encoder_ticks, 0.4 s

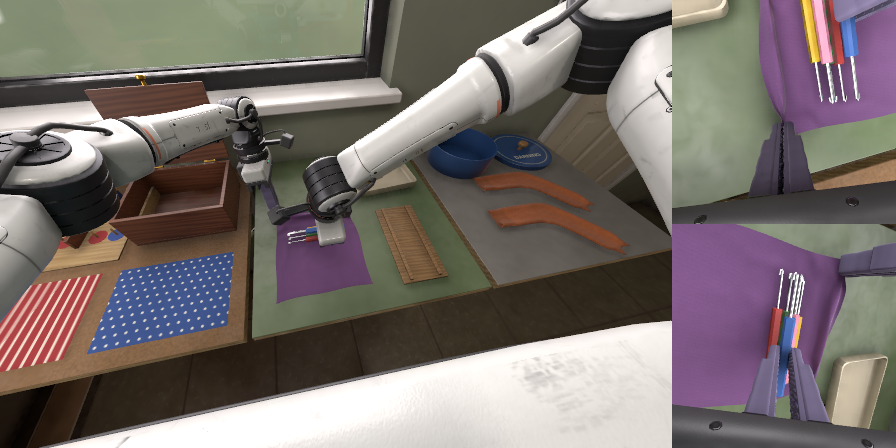R joints 111 12 -126 109 -108 57 12, 481 -44 48, 41 1 -91, 91 2 41, 12. L joints 89 3 -112 36 -61 84 -62, 567 76 24, -21 -10 -97, -98 3 21, 2. Torso joints 302. Base. Head -10 52. Camera 144 -13 494, 61 -11 -79, -17 -98 0
3307,2187,613,3291,821,2693,2186,12,3057,2078,773,2454,1351,3000,1346,2,302,0,0,2048,1933,2640

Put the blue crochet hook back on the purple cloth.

3294,2184,606,3284,795,2687,2200,8,3056,2078,773,2453,1351,3000,1346,0,302,0,0,2048,1932,2639
